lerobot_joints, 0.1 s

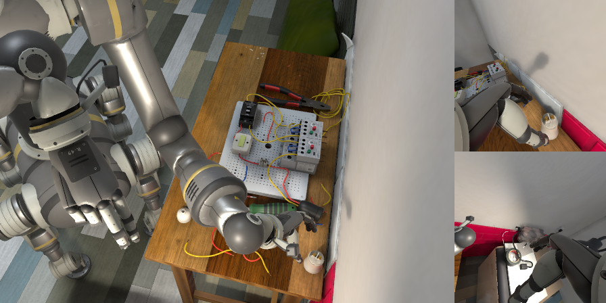R joints 143 17 -88 120 -109 96 -78, 595 53 984, 0 0 -100, 100 0 0, 81, tips 13 -11 103, 20 89 104, 5 90 105, -8 34 56, -18 33 50. L joints 51 5 1 88 -42 -96 125, 677 370 648, 44 29 -85, 54 -84 0, 64, tips 13 -1 105, 20 -77 105, 5 -78 105, -8 -34 56, -18 -33 50. Torso joints 104. Camera 880 56 1445, -50 30 -81, 52 86 0
{"right_j1.pos": 143.0, "right_j2.pos": 17.3, "right_j3.pos": -88.3, "right_j4.pos": 120.2, "right_j5.pos": -109.3, "right_j6.pos": 95.9, "right_j7.pos": -78.4, "right_grip.pos": 100, "right_thumb_x.pos": 12.6, "right_thumb_y.pos": -10.6, "right_thumb_z.pos": 103.2, "right_index_x.pos": 19.8, "right_index_y.pos": 88.9, "right_index_z.pos": 104.3, "right_middle_x.pos": 5.2, "right_middle_y.pos": 89.6, "right_middle_z.pos": 105.3, "right_ring_x.pos": -8.3, "right_ring_y.pos": 33.6, "right_ring_z.pos": 55.7, "right_little_x.pos": -18.0, "right_little_y.pos": 32.5, "right_little_z.pos": 50.2, "left_j1.pos": 50.9, "left_j2.pos": 5.3, "left_j3.pos": 0.5, "left_j4.pos": 87.5, "left_j5.pos": -42.5, "left_j6.pos": -95.9, "left_j7.pos": 125.3, "left_grip.pos": 79, "left_thumb_x.pos": 12.7, "left_thumb_y.pos": -0.9, "left_thumb_z.pos": 104.6, "left_index_x.pos": 19.5, "left_index_y.pos": -77.1, "left_index_z.pos": 105.5, "left_middle_x.pos": 5.2, "left_middle_y.pos": -77.9, "left_middle_z.pos": 105.2, "left_ring_x.pos": -8.4, "left_ring_y.pos": -33.9, "left_ring_z.pos": 55.6, "left_little_x.pos": -18.3, "left_little_y.pos": -32.9, "left_little_z.pos": 50.4, "t1.pos": 103.7}

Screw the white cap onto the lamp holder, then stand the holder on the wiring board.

{"right_j1.pos": 143.1, "right_j2.pos": 17.2, "right_j3.pos": -88.2, "right_j4.pos": 120.2, "right_j5.pos": -109.3, "right_j6.pos": 96.0, "right_j7.pos": -78.4, "right_grip.pos": 100, "right_thumb_x.pos": 12.5, "right_thumb_y.pos": -10.3, "right_thumb_z.pos": 103.3, "right_index_x.pos": 19.9, "right_index_y.pos": 89.0, "right_index_z.pos": 104.3, "right_middle_x.pos": 4.8, "right_middle_y.pos": 89.6, "right_middle_z.pos": 105.3, "right_ring_x.pos": -8.4, "right_ring_y.pos": 33.3, "right_ring_z.pos": 56.0, "right_little_x.pos": -17.0, "right_little_y.pos": 31.8, "right_little_z.pos": 50.9, "left_j1.pos": 52.4, "left_j2.pos": 6.5, "left_j3.pos": -0.5, "left_j4.pos": 82.3, "left_j5.pos": -40.8, "left_j6.pos": -93.6, "left_j7.pos": 128.5, "left_grip.pos": 71, "left_thumb_x.pos": 12.7, "left_thumb_y.pos": -5.9, "left_thumb_z.pos": 104.6, "left_index_x.pos": 19.5, "left_index_y.pos": -73.2, "left_index_z.pos": 105.5, "left_middle_x.pos": 5.2, "left_middle_y.pos": -72.9, "left_middle_z.pos": 105.2, "left_ring_x.pos": -8.4, "left_ring_y.pos": -34.0, "left_ring_z.pos": 54.8, "left_little_x.pos": -18.1, "left_little_y.pos": -32.9, "left_little_z.pos": 50.5, "t1.pos": 103.2}
